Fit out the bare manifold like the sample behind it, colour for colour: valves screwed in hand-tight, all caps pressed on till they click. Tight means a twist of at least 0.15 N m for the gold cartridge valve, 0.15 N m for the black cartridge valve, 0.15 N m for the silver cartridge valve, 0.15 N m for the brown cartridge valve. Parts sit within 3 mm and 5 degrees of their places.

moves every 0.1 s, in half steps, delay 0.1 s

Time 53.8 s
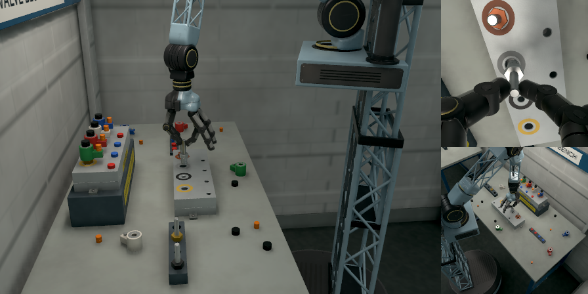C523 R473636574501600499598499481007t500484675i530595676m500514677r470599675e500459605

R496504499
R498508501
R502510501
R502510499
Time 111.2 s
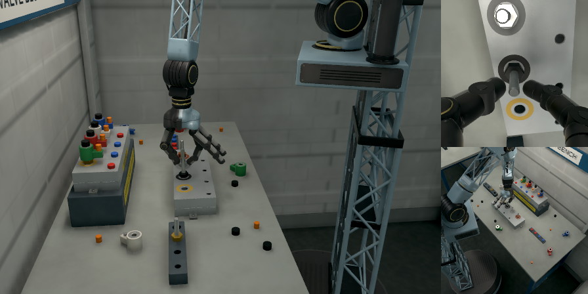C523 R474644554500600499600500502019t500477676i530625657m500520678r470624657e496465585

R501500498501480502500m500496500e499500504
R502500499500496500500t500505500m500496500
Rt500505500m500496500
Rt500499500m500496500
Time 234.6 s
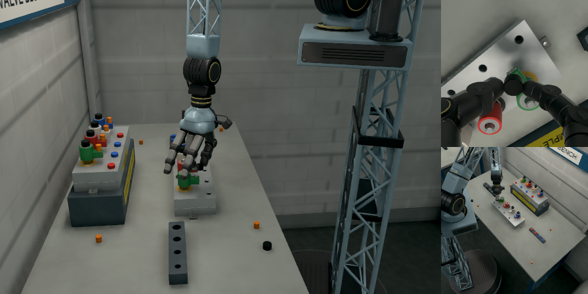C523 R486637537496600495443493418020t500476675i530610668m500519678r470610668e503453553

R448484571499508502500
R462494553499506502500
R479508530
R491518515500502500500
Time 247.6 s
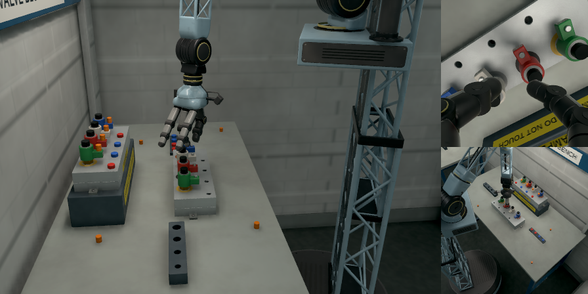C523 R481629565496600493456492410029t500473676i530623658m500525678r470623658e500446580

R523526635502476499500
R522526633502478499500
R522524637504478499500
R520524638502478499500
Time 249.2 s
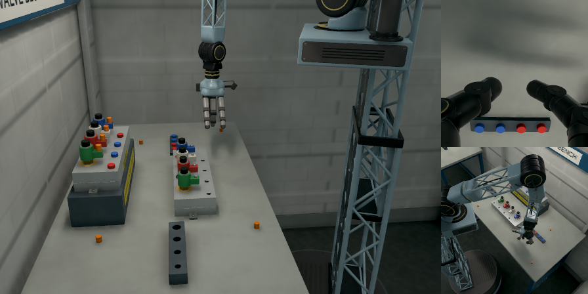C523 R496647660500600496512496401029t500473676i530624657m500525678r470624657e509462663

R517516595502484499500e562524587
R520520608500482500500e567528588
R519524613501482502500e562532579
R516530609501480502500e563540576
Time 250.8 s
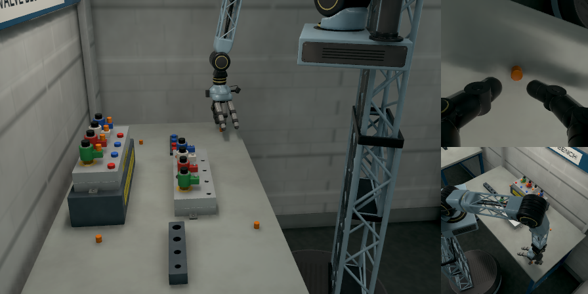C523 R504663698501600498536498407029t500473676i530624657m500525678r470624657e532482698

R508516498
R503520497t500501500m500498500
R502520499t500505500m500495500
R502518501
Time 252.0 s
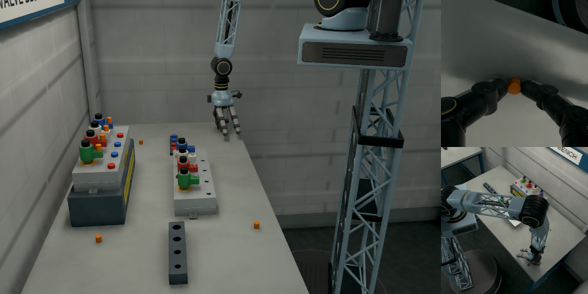C523 R505669698501600498536498407013t500480676i530624657m500516678r470624658e528486696

R499500498i500493506r500492506
R499488496i500493506r500492506
R497474490t500503499i500492506r500493505
R492464469i500496503
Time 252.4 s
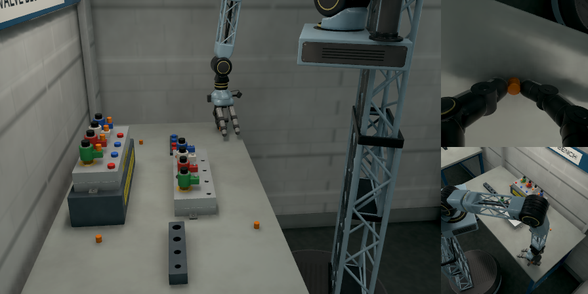C523 R505668698501600498536498407013t500480675i530617664m500516678r470614665e528486696

R485464442i500500499
R477464413498498501500i500499500
R471464396
R470464386498498499500i500497502r500499501
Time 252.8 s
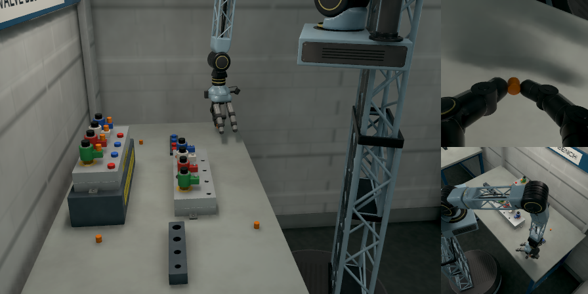C523 R501660684500600497537498407012t500480675i530613666m500516678r470611667e521477687

R467466381
R467468381499498498500
R469468380498498499500
R467468376498498499500
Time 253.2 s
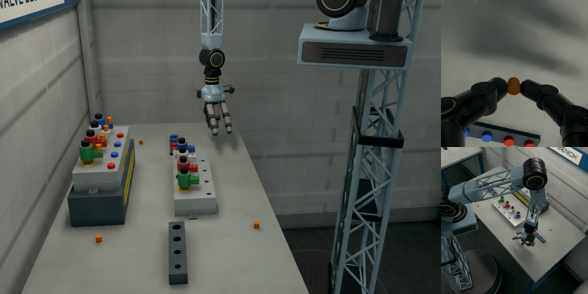C523 R494653659501600497538497408012t500480675i530611667m500516678r470611668e504469662

R472468377497498497500
R468466376
R468466378498498499500
R466464377
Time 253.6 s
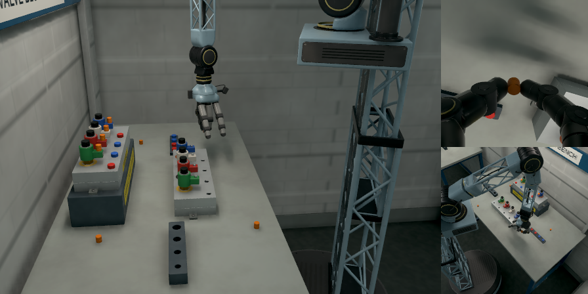C523 R487646633502600496539495408012t500480675i530611667m500516678r470611668e497462641

R467464376498496499500
R469466382
R474472395498498499500
R480482414
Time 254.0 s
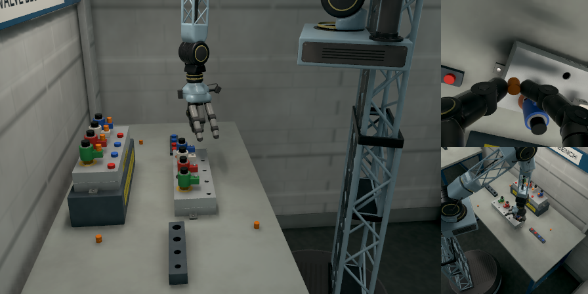C523 R481639608502600495541494409012t500480675i530611667m500516678r470611668e495456624

R485492434
R491508459
R495520483
R499518498498498501500
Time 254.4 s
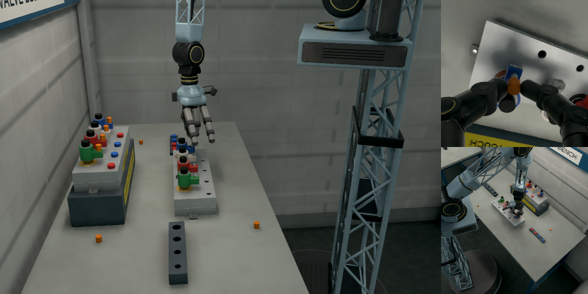C523 R478638596503600494541494409012t500480675i530611667m500516678r470611668e494455615

R498508501
R500500500
hold
R500500500m500495498r500500499
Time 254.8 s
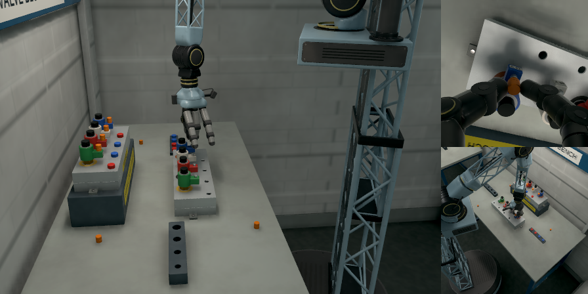C523 R478640596503600494541493409012t500480675i530611667m500516678r470611668e492457615

R500504500t500506498i500499501m500490496r500499500
R499508498t500511496i500495503m500483493r500496502
R501510496t500512495i500492505m500482492r500493504
R501510498i500492505r500492505
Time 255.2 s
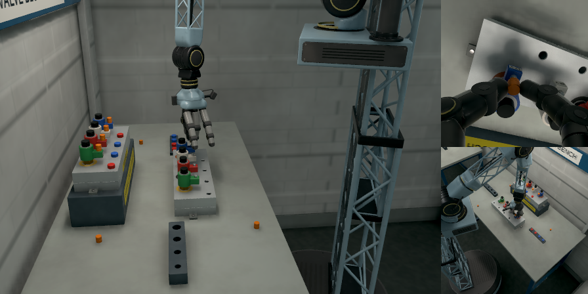C523 R478641595503600493541493409010t500481675i530608669m500515677r470608669e492458614

R501510502t500511496i500492505r500492504
R499512502i500493504r500492504
R498512501r500493503
R500510500
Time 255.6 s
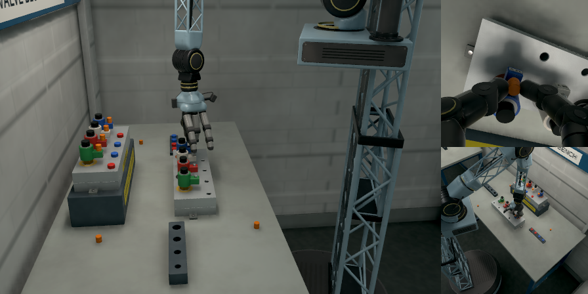C523 R478643595503600493541493409010t500482675i530599675m500515677r470599674e490460613

R500510500
R500510500i500498501r500499501
R500510500
R500512500
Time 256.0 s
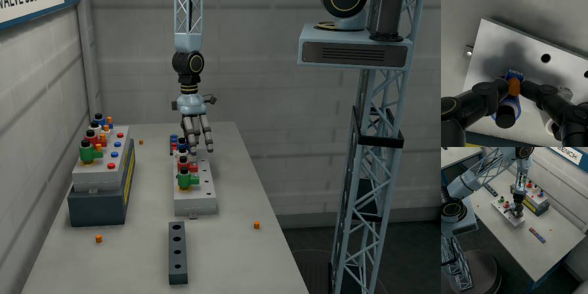C523 R478645595503600494541493409010t500482675i530597676m500515677r470596676e489462612

hold
R500498500
hold
hold
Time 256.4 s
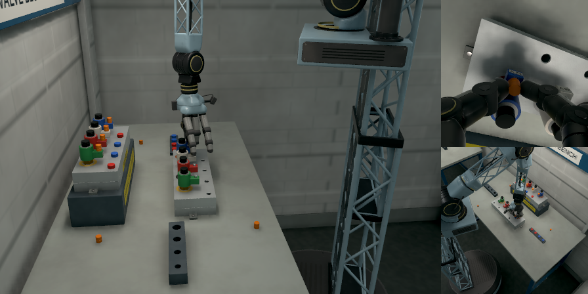C523 R478645595502600494541493409010t500482675i530596676m500515677r470595676e489462612

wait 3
R498502499t500506498m500490496
R498504499t500501500m500499500
Rt500499500m500501500
hold
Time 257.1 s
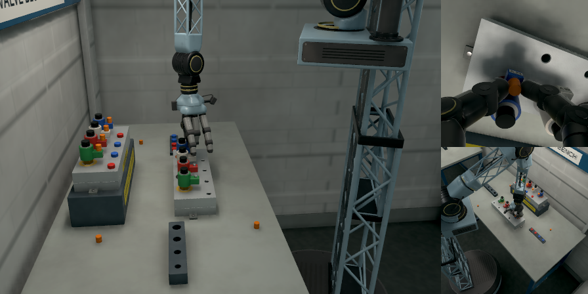C523 R478645595503600494541493409012t500482675i530596676m500517677r470595676e489462612

R500500500t500499500m500500499
R500496500t500499500m500501500
R500482500t500496500m500503500
R497466503t500498500m500501500
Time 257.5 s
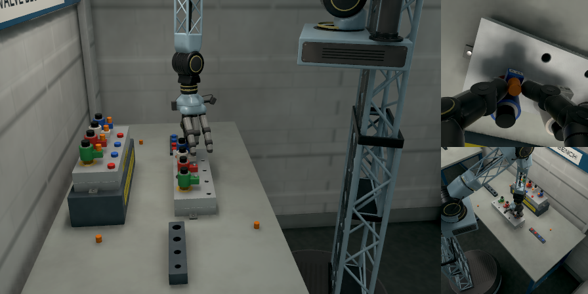C523 R478645595503600494541493409015t500480675i530596676m500518677r470595676e489462612

R490450511500502500500t500495500i500505497m500505500r500505497
R481444524t500496500i500516491m500505500r500516491
R460454544502502499500t500496500i500520487r500520488
R439474566i500519487m500503501r500519488
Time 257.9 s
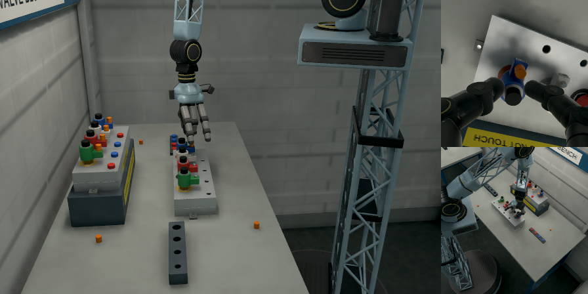C523 R474635598502600494541494409024t500475675i530605671m500523677r470604671e495454619

R423496584500502500500t500498501i500514489r500515489
R412512598500502500500i500509493
R407524601502502501500i500506496r500506495
R408534599
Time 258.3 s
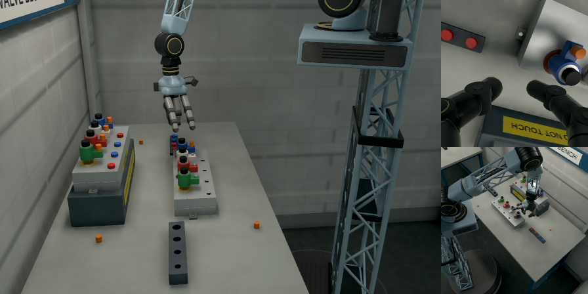C523 R458634616503600495540494408029t500473676i530622659m500525678r470622659e499458641

R408538597502502501500i500501499r500502498
R408540597503504503500
R411540596i500501498
R415542593503502503500i500504497
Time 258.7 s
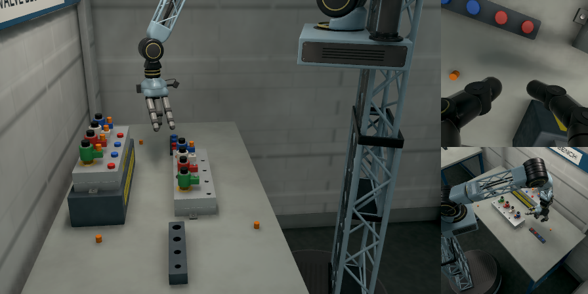C523 R438642637502600496538496408029t500473676i530622660m500525678r470624657e498474657

R420548587
R427556575503502503500i500504496
R445562558i500501499
R463562539503502503500
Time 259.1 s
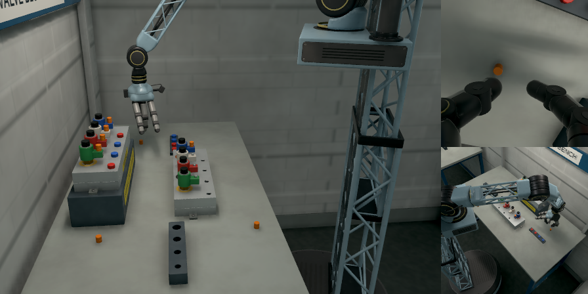C523 R422653655502600497537497407029t500473676i530625656m500525678r470624657e496493665

R480552520
R489538507
R496518499
R499506498
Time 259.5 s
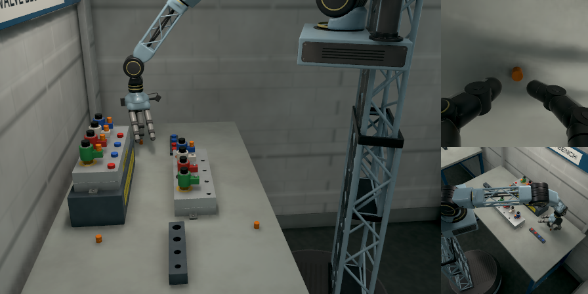C523 R419662659501600498536497407029t500473676i530625657m500525678r470624657e494506666

hold
hold
R503502497
R505504497
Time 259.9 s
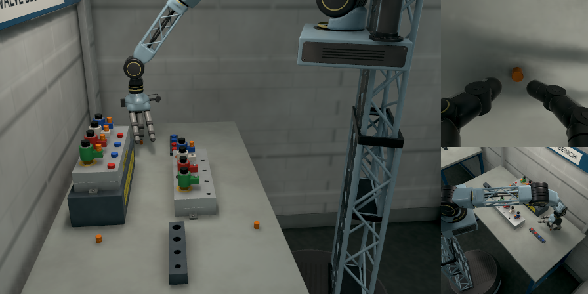C523 R418663659500600498536498407029t500473676i530625657m500525678r470624657e494506666

R507508496
R507510496
R505516497
R504520499t500503500m500498500
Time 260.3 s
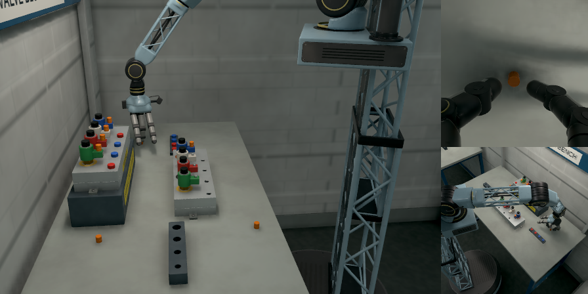C523 R420664658501600498536498407029t500473676i530625657m500525678r470624657e494506665

R504524499t500506500m500495500
R502522499m500495500
R500514500t500506500m500495500
R500506500t500506500m500494500
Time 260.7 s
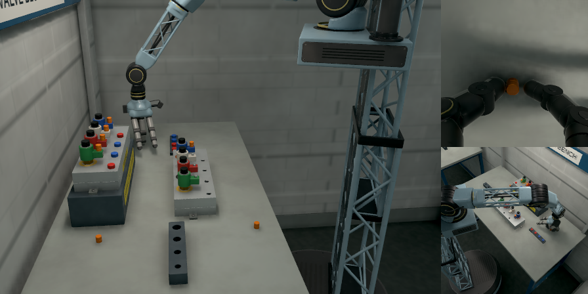C523 R420669658501600498536498407020t500478676i530625657m500521678r470624657e493510665

R499504498t500505500m500495500
Rt500506500m500494500
Rt500502499i500499501m500497499r500500501
Rt500503499i500495505m500495498r500498503
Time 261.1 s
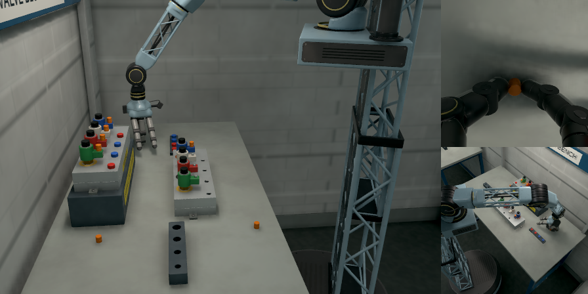C523 R420669658500600499536499407012t500481676i530625657m500517679r470624657e493510665

R502506499i500493506m500495497r500494505
Ri500493506r500493506
R502502499r500493505
R501488498i500496503r500492506
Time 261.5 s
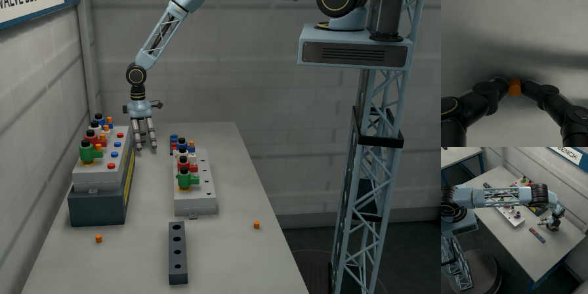C523 R420669658500600499536499407012t500481676i530618663m500517678r470619662e493510665

R501468498
R506436492
R515416479i500497502r500497502
R527408462498498499500
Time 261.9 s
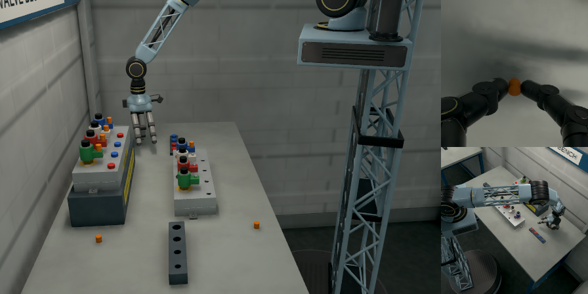C523 R421660657500600498536499407012t500481676i530615665m500517678r470612667e494504665

R542414446
R554426430498498499500i500497502m500496499
R562438413
R572450403497498497500
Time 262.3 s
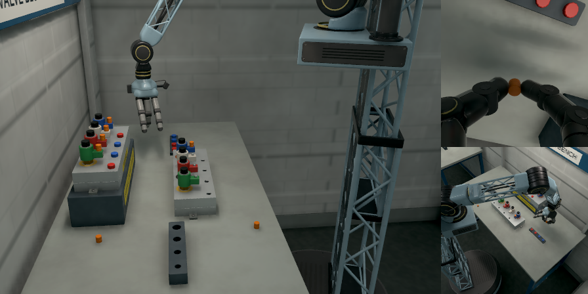C523 R430643644500600497537498407012t500481676i530612667m500517678r470611668e497483661

R576456395
R581466392497498497500
R582474386
R585480385497498497500
